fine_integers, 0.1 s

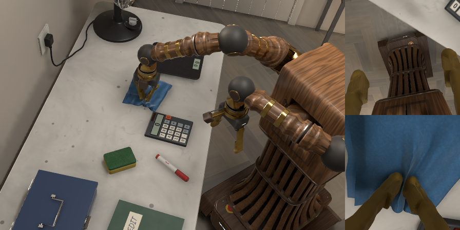R 473 -438 758, 0 0 -100, -62 79 0, 4. L 425 -62 920, 0 0 -100, 0 -100 0, 100. Camera 1096 444 1965, -42 -48 -77, -82 56 10
47276,-43805,75752,10234,-29673,15,376,42528,-6166,91969,-31390,1,3,10000

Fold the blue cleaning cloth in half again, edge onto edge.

47297,-43841,76680,10195,-29688,19,251,42574,-6183,91940,-31392,1,-6,10000
